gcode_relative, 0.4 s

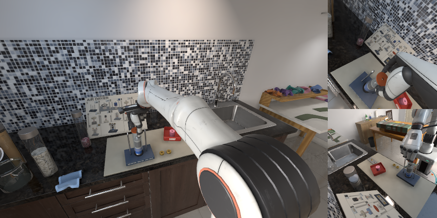R 635 145 181, 0 0 -100, 93 36 0, 26, tips 21 34 176, 22 99 178, 9 64 89, -15 61 79, -31 59 72. Camera 30 136 618, 86 -20 -46, -23 -97 0

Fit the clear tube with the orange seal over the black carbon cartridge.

G91 G1 X-0.3 Y0.1 Z-9.5 A0.0 B0.0 C0.0 S11.4
